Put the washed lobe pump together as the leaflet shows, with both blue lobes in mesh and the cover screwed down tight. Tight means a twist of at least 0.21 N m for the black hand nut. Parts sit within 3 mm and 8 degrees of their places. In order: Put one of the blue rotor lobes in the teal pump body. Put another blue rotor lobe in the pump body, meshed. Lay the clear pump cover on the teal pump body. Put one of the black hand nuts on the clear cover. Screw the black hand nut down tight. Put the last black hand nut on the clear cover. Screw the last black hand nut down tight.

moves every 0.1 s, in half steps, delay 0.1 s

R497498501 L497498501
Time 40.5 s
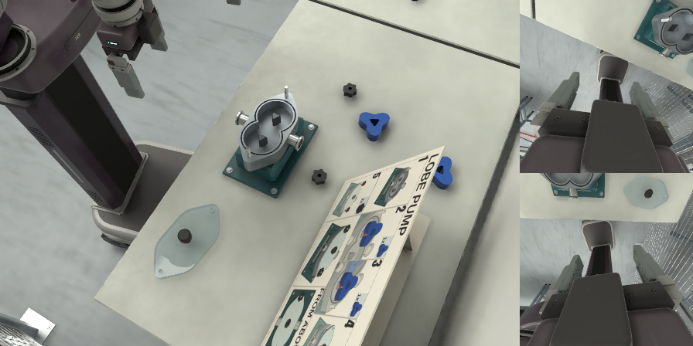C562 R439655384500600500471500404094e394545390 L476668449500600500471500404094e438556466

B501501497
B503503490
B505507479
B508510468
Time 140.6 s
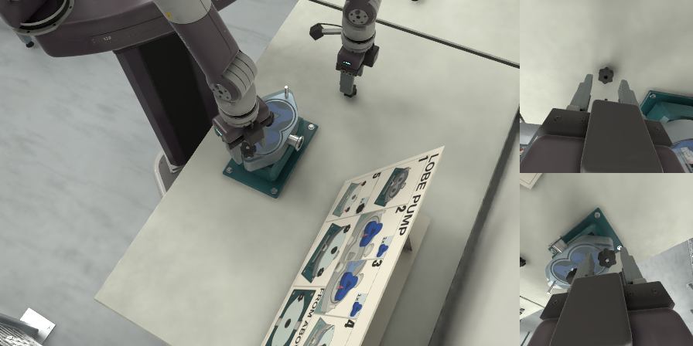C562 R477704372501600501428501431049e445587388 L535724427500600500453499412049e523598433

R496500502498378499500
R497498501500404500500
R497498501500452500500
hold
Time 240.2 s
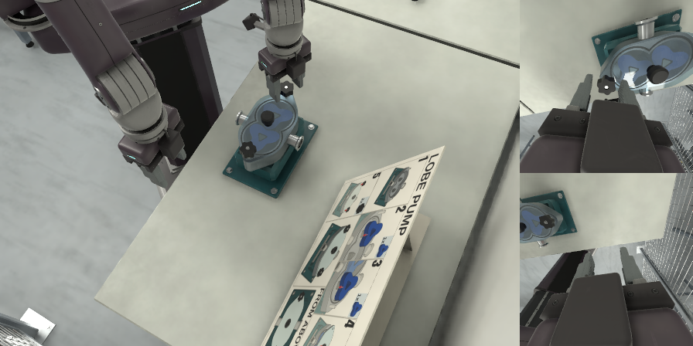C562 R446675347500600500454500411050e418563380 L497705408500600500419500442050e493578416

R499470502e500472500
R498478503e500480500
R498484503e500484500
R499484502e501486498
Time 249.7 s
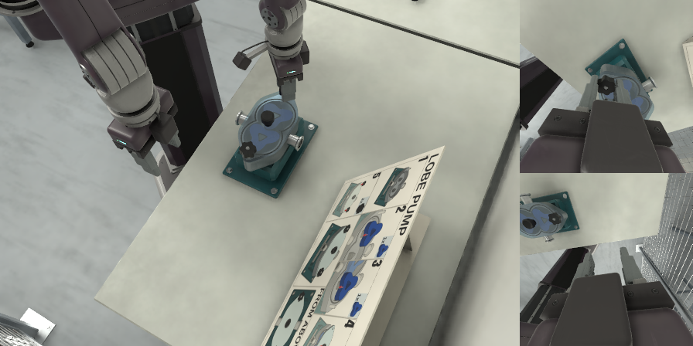C562 R446665347500600500454500411050e419553380 L497705408500600500516500401032e492578417

L499498502500522500500
hold
hold
L499498502500500500517
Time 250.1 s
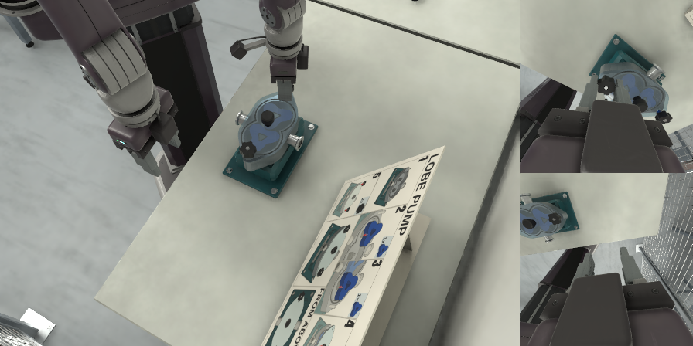C562 R446665347500600500454500411050e419553380 L497705408500600500492500400032e492579417

hold
hold
hold
hold
L499500502500482500500
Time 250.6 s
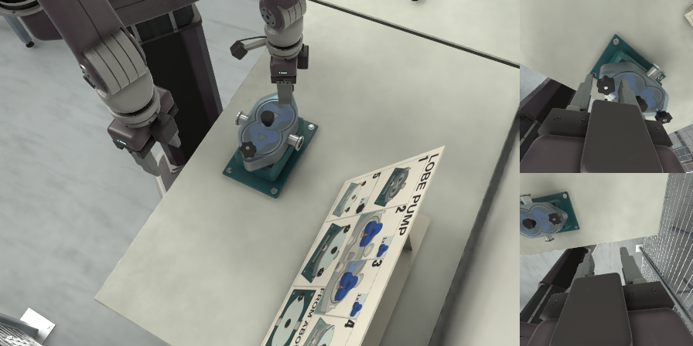C562 R446665347500600500454500411050e419553380 L497705408500600500491500400049e492578417

L499500502500436500500
L499498502500396500500
L497498501500380500500
L497498501500378500500
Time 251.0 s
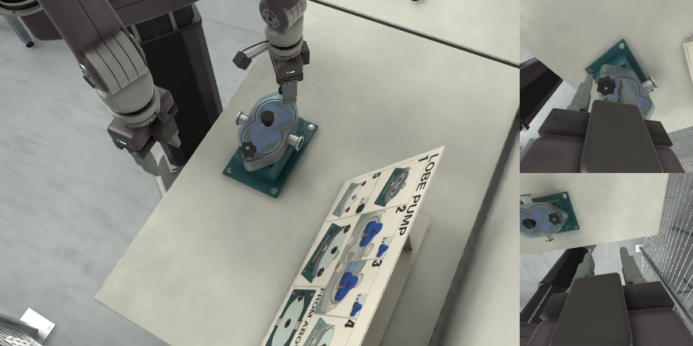C562 R446665347500600500454500411050e419553380 L497705408500600500533500405049e493578417

L498498503500376500500
L501498503500380500500
L499498502500380500500
L499498502500378500500
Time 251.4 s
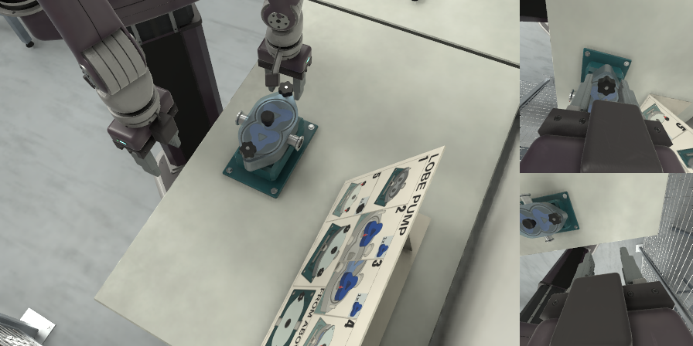C562 R446665347500600500454500411050e419553380 L497705408500600500594500467049e493578416

L499498502500380500500
L499500502500378500500
L497500501500380500500
L498498499500378500500
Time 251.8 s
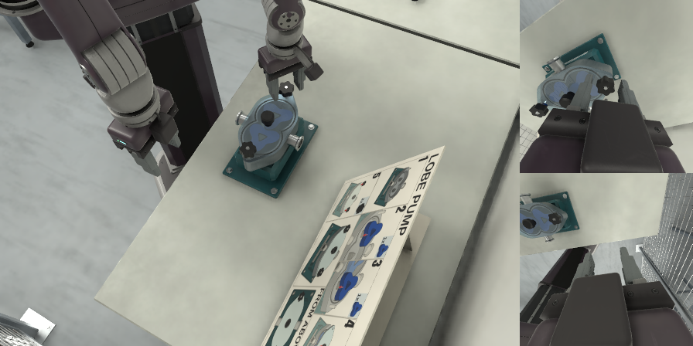C562 R446665347500600500454500411050e419553380 L497705408500600500585501553049e493578416

L499498502500378500500
L499498502500398500500
L499498502500442500500
hold
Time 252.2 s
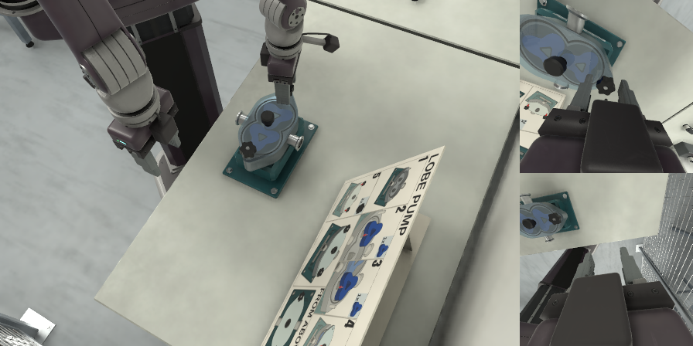C562 R446665347500600500454500411050e419553380 L497705408500600499516501599049e493578417

hold
hold
hold
L499498502500500500495
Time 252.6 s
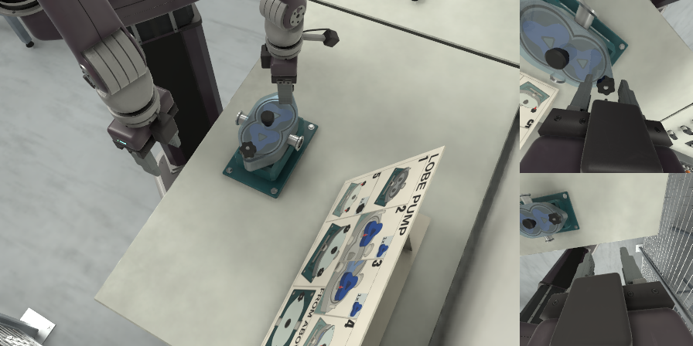C562 R446665347500600500454500411050e419553380 L497705408500600500508500600049e493578416

hold
L499500502500500500495
hold
L497498501498500499495
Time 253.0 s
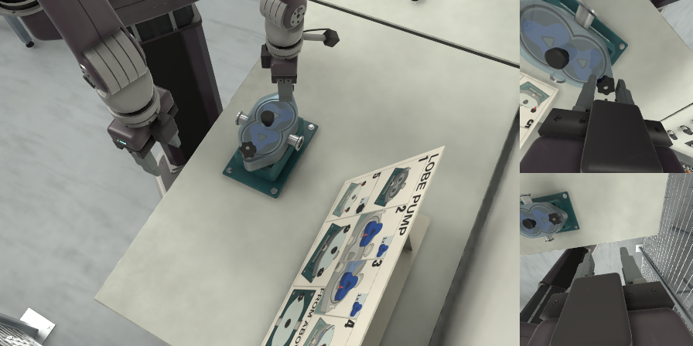C562 R446665347500600500454500411050e419553380 L497705408499600500508500600038e493578416

hold
L499498502500500500495
hold
hold
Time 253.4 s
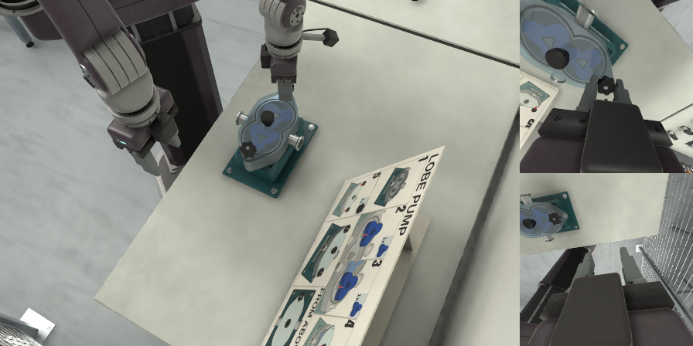C562 R446665347500600500454500411050e419553380 L497705408500600499508501600032e493578417

hold
L499500502500502500495
hold
L499500502500500500500
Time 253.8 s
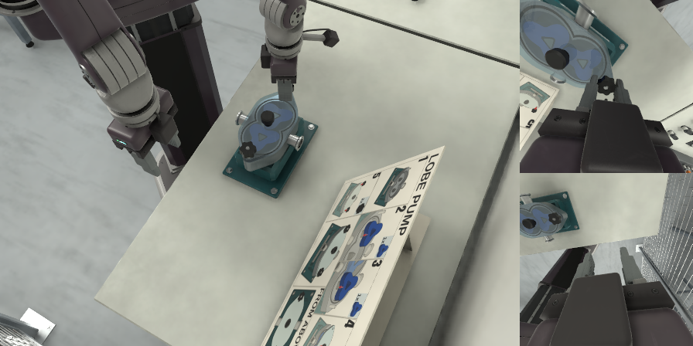C562 R446665347500600500454500411050e419553380 L497705408500600499509501600032e493578417

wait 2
L499500502500512500500
L499498502500542500500
L499498502500570500500
L499498502498582499500
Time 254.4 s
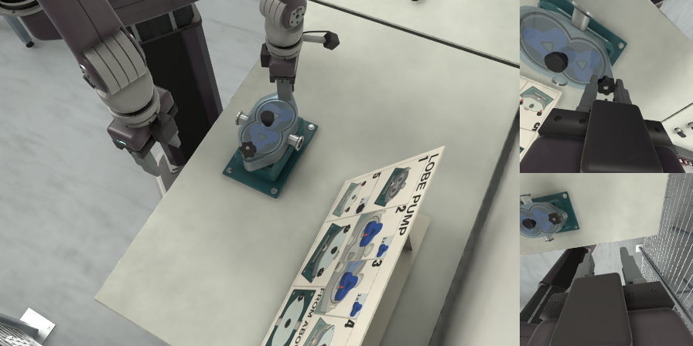C562 R446665347500600500454500411050e419553380 L497705408499600499521501598032e493578416

L499498502498582499500
L499498502498580499500
L499498502498580499500
L499498502498580499500
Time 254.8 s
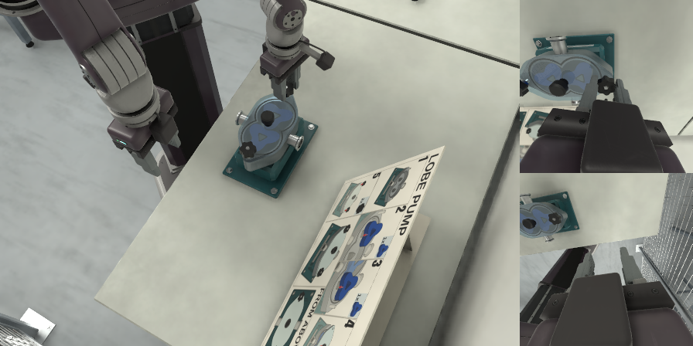C562 R446665347500600500454500411050e419553380 L497705408499600499573501569032e493578417

L499498502500582500500
L499498502500582500500
L499498502498582499500
L499498502498580499500
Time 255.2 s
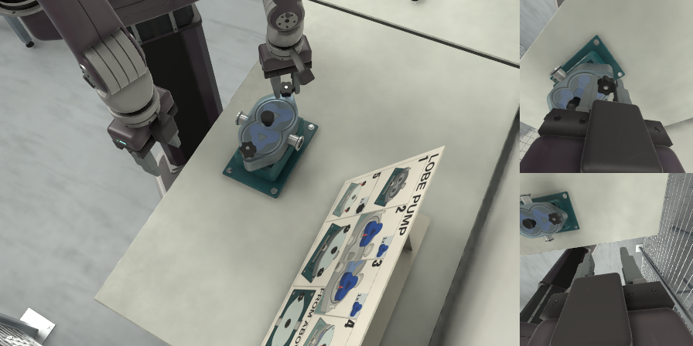C562 R446665347500600500454500411050e419553380 L497705408499600500599501515032e493578416

L499498502498580499500
L499498502499580497500
L499498502499580497500
L499498502500580500500
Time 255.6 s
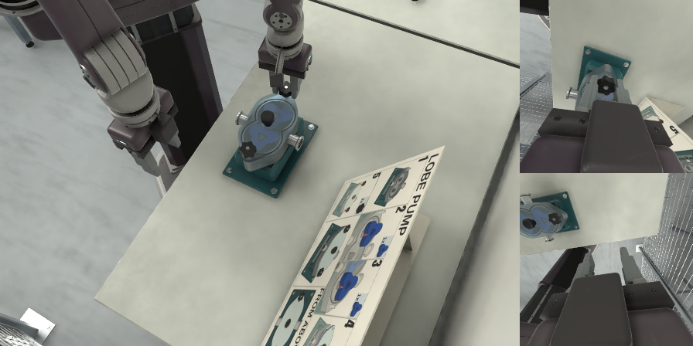C562 R446665347500600500454500411050e419553380 L497705408499600499590500457032e493578417

L499498502500580500500
L499498502498580499500
L499498502498580499500
L499498502498580499500
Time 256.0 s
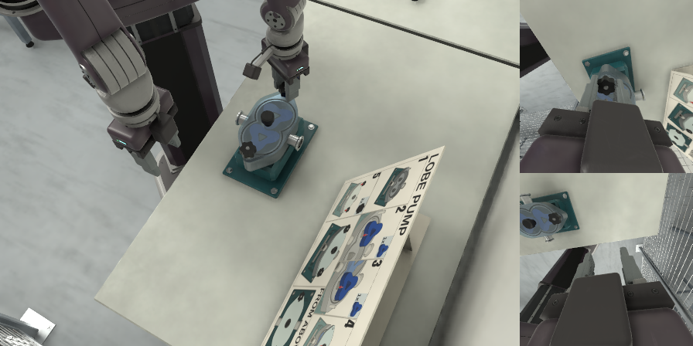C562 R446665347500600500454500411050e419553380 L497705408499600500550500414032e493579417

L499498502498580499500
L499498502498568499500
L499498502498538499500
hold
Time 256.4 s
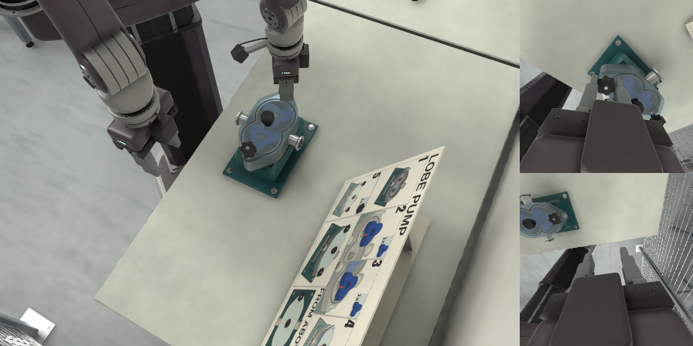C562 R446665347500600500454500411050e419553380 L497705408500600500501500400032e492579417

L499498502500500500500
hold
hold
hold
L499498502500500500517
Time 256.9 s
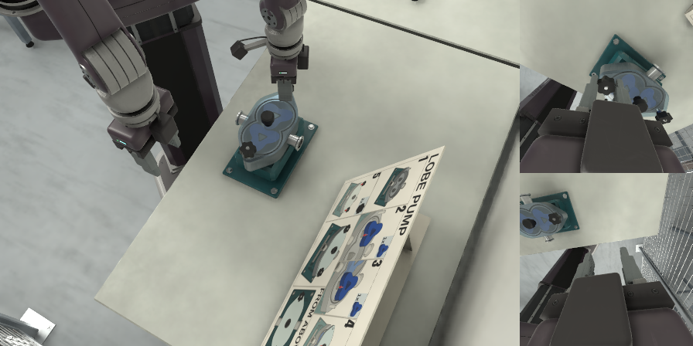C562 R446665347500600500454500411050e419553380 L497705408500600500491500400032e492579417

hold
hold
hold
hold
L497500501500482500500
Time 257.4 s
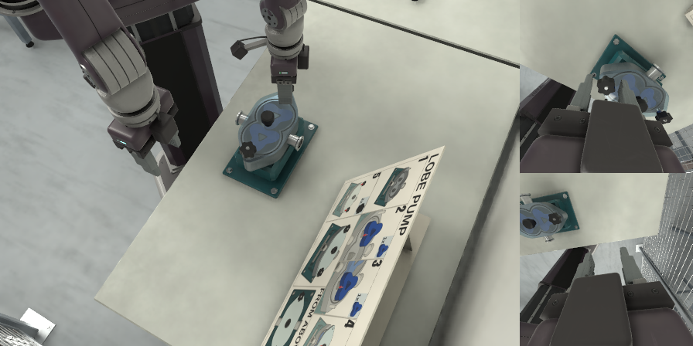C562 R446665347500600500454500411050e419553380 L497705408500600500491500400049e493579417

L497500501500436500500
L499498502500396500500
L499498502500380500500
L499498502500376500500
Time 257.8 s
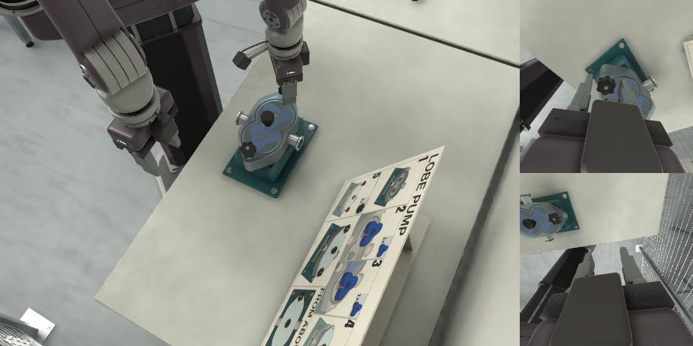C562 R446665347500600500454500411050e419553380 L497705408500600500532500405049e493579417

L499498502500378500500
L499498502500380500500
L498498503500378500500
L498498503500378500500
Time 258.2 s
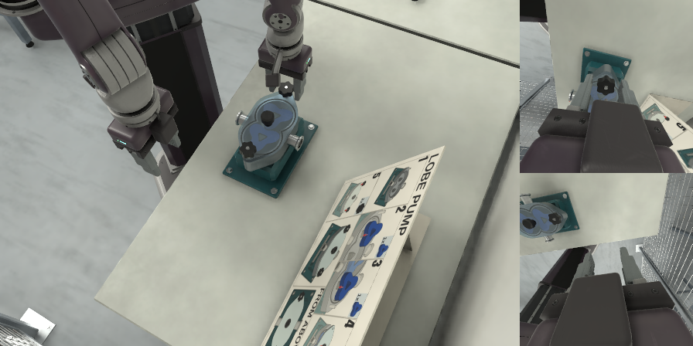C562 R446665347500600500454500411050e419553380 L497705408500600500594500467049e493578416

L499498502500380500500
L498500499500378500500
L497500501500380500500
L499498502500380500500
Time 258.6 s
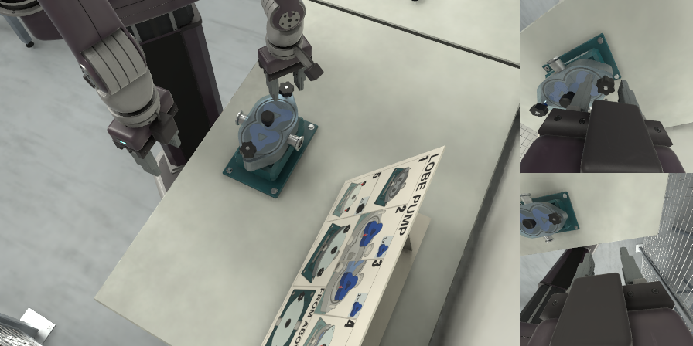C562 R446665347500600500454500411050e419553380 L497705408500600500585501553049e493578416

L499498502500378500500
L499498502500396500500
L499498502500442500500
hold
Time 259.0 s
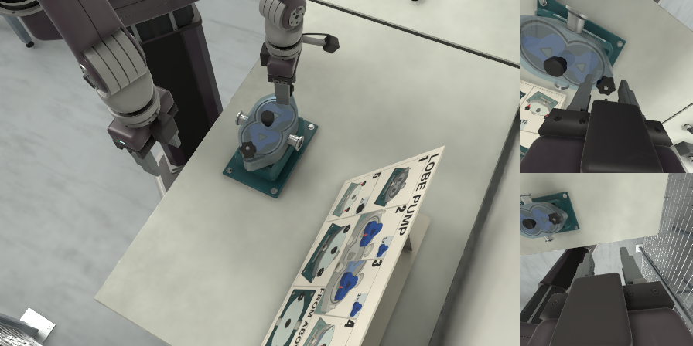C562 R446665347500600500454500411050e419553380 L497705408500600499517501599049e493578417

hold
hold
hold
L498500503500500500495
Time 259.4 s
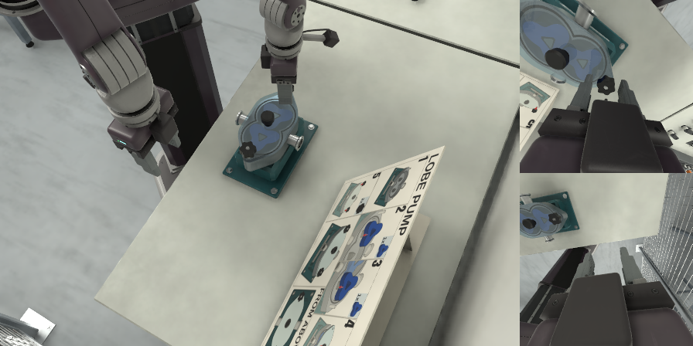C562 R446665347500600500454500411050e419553380 L497705408500600499509501600049e493578417

hold
L499498502500500500495
hold
L497498501500500500495
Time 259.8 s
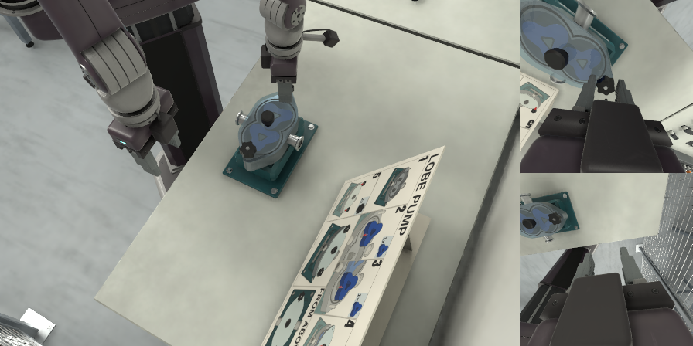C562 R446665347500600500454500411050e419553380 L497705408500600499509501600039e493578417

hold
L499498502500500500495
hold
hold
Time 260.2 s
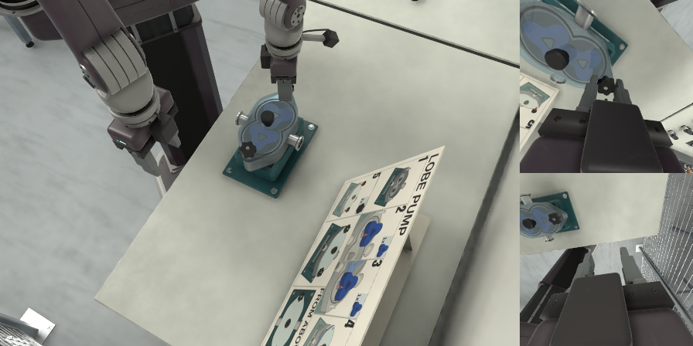C562 R446665347500600500454500411050e419553380 L497705408500600500509500600032e493578416

hold
L499498502498500499495
hold
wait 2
L499498502500514500500
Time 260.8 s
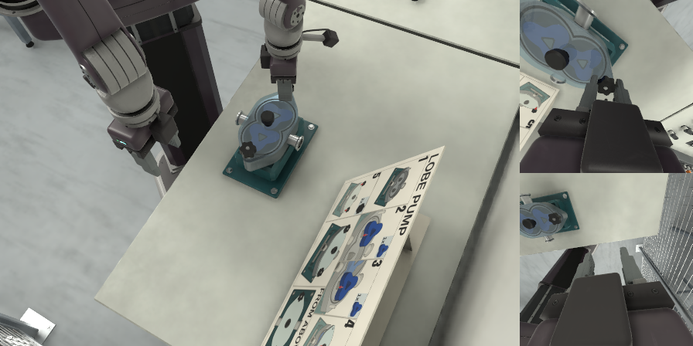C562 R446665347500600500454500411050e419553380 L497705408500600499509501600032e493578417

L499498502500544500500
L499498502500570500500
L499498502498580499500
L499498502498582499500
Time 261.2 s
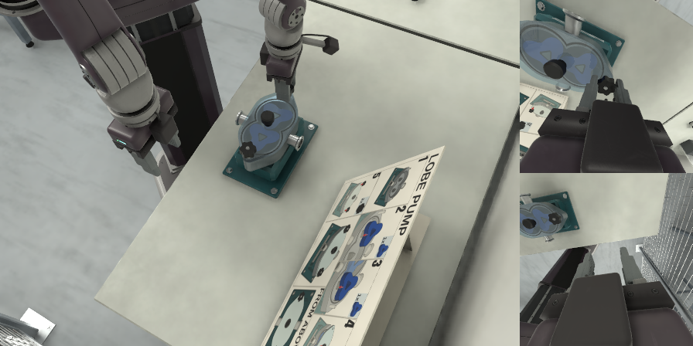C562 R446665347500600500454500411050e419553380 L497705408500600500536501593032e493578417

L499498502500582500500
L499498502500580500500
L499498502498580499500
L499498502498580499500
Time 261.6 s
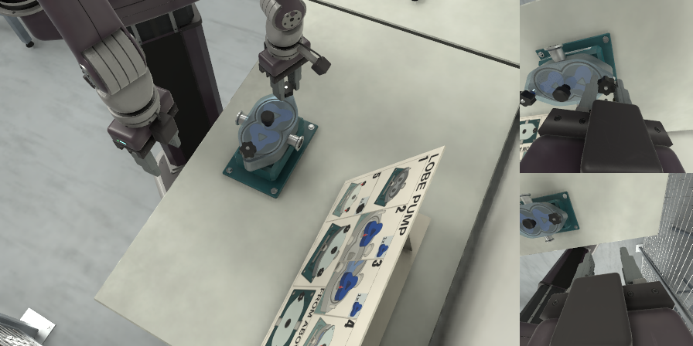C562 R446665347500600500454500411050e419553380 L497705408500600500582501557032e493578417

L499498502500580500500
L499498502500582500500
L499498502498582499500
L499498502498580499500
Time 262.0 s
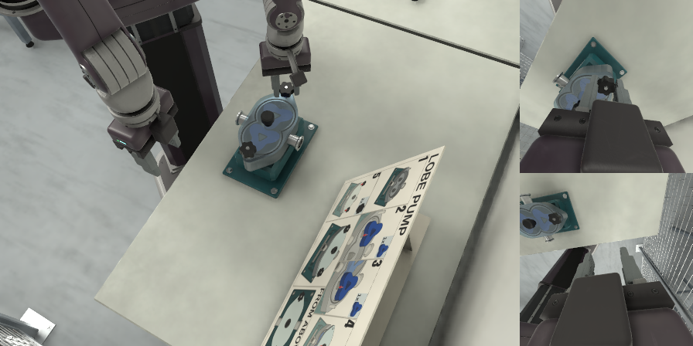C562 R446665347500600500454500411050e419553380 L497705408499600500600501500032e493579417

L499498502500580500500
L499498502501580498500
L499498502498580499500
L499500502498580499500
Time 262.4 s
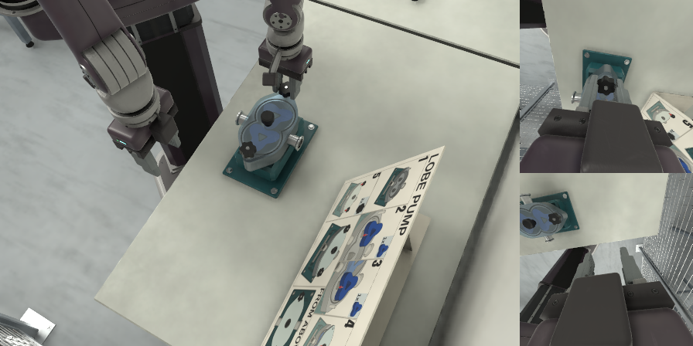C562 R446665347500600500454500411050e419553380 L497705408499600500583500444032e493579417

L499500502498582499500
L499498502501580498500
L499498502501580498500
L497498501498580499500
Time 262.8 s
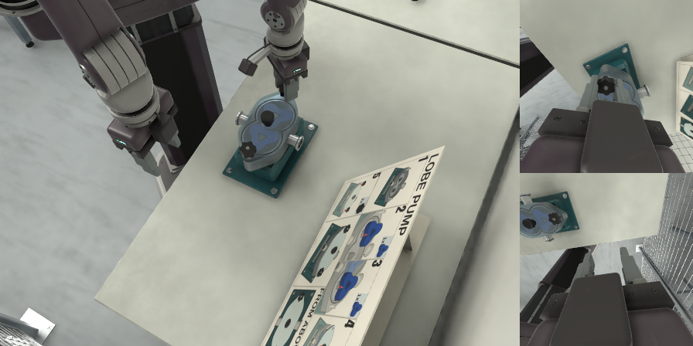C562 R446665347500600500454500411050e419553380 L497705408499600500537500407032e493579417

L497498501498570499500
L499498502500540500500
hold
hold
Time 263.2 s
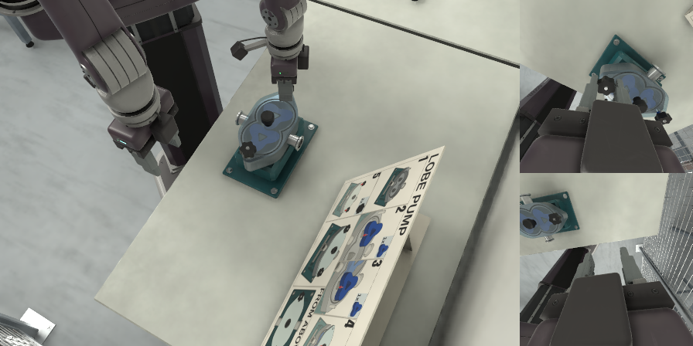C562 R446665347500600500454500411050e419553380 L497705408500600500491500400032e493579417

hold
L499498502500500500517
hold
hold
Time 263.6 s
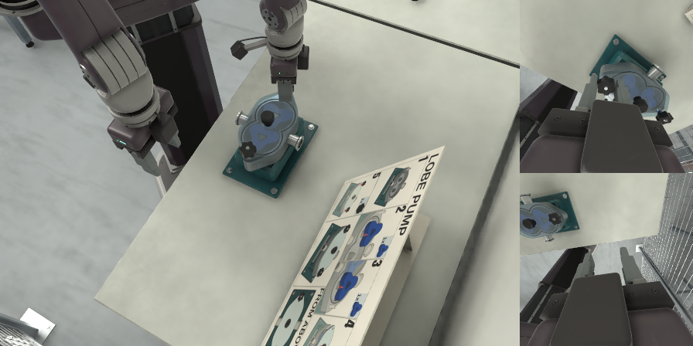C562 R446665347500600500454500411050e419553380 L497705408500600500490500400047e493579417

hold
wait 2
L499500502500482500500
L499500502500436500500
L497498501500396500500
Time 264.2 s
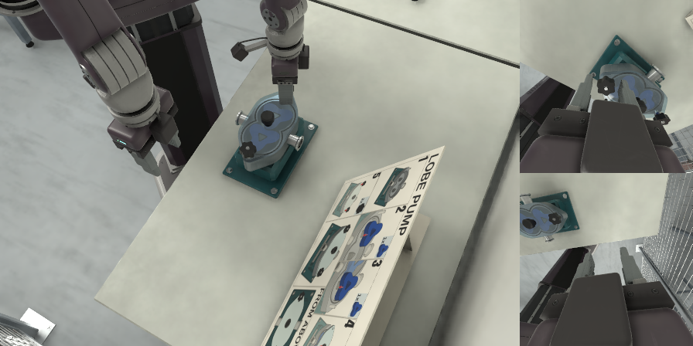C562 R446665347500600500454500411050e419553380 L497705408500600500501500400049e493579417

L496498502500380500500
L496498502500376500500
L499498502500378500500
L500498500500380500500
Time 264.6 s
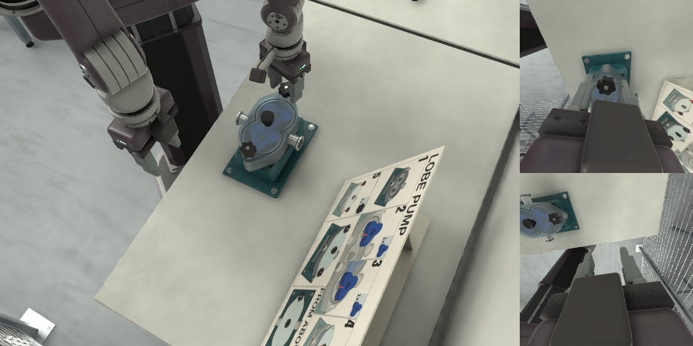C562 R446665347500600500454500411050e419553380 L497705408500600500577500437049e493579416

L499498502500378500500
L499498502500378500500
L499498502500380500500
L499500502500378500500
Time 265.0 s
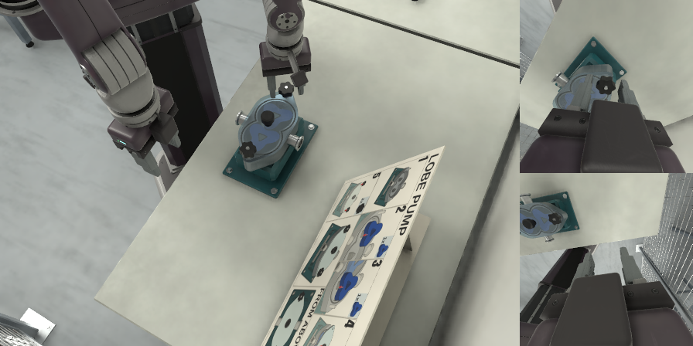C562 R446665347500600500454500411050e419553380 L497705408499600500600501510049e493579416

L497500501500378500500
L497498501500378500500
L499498502500378500500
L498498503500398500500
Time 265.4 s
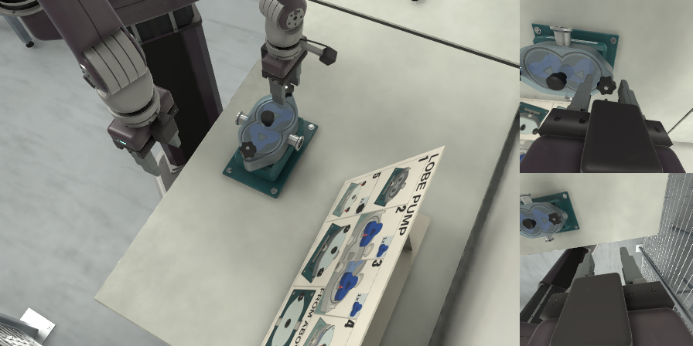C562 R446665347500600500454500411050e419553380 L497705408500600499545501589049e493579416

L498498503500442500500
L499498502
hold
hold
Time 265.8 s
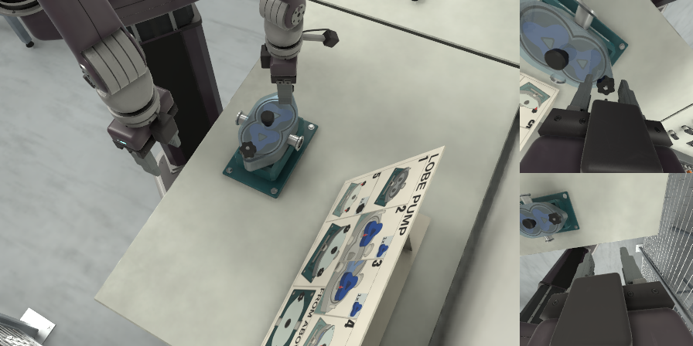C562 R446665347500600500454500411050e419553380 L497705408500600499509501600049e493579417

hold
L497500501500500500495
hold
L499498502500500500495
hold
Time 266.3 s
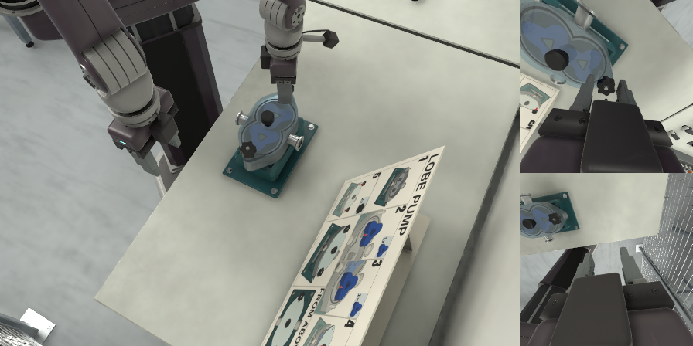C562 R446665347500600500454500411050e419553380 L497705408500600499509501600044e493579416

L499498502500500500495
hold
L499498502498500499495
hold
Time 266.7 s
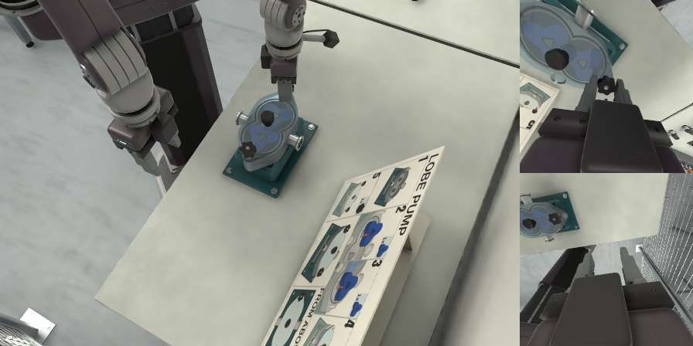C562 R446665347500600500454500411050e419553380 L497705408500600500509501600033e493579416

hold
hold
L497498501500500500495
hold
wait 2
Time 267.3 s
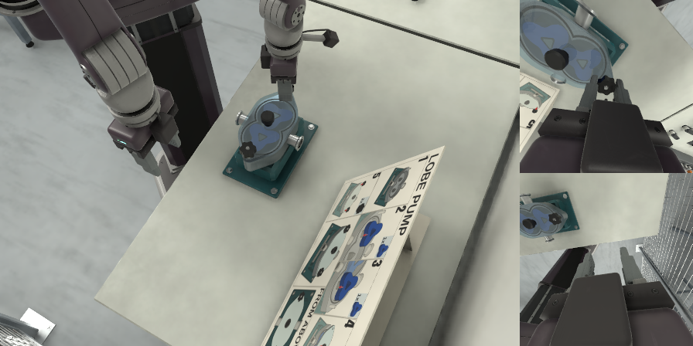C562 R446665347500600500454500411050e419553380 L497705408500600499509501600032e492579417

L497498501500502500500
L499498502500528500500
L499498502500560500500
L499498502500578500500
L499498502500582500500
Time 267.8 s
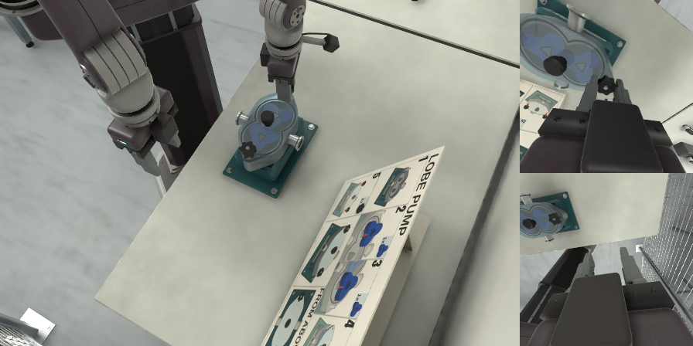C562 R446665347500600500454500411050e419553380 L497705408500600499529501596032e493579417

L499498502500582500500
L499498502500580500500
L499498502498580499500
L499498502498582499500
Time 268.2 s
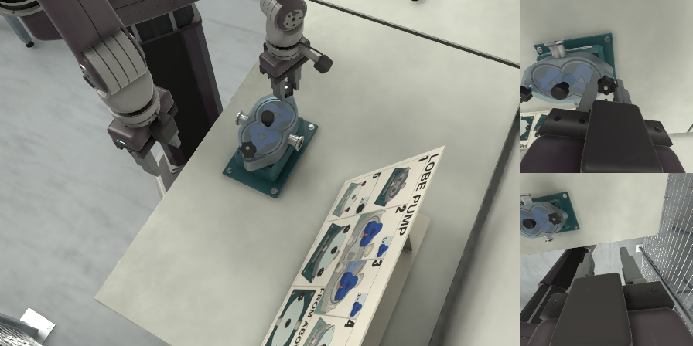C562 R446665347500600500454500411050e419553380 L497705408499600500578501562032e493579416

L499498502498580499500
L499498502498580499500
L499498502499580497500
L499498502501580498500
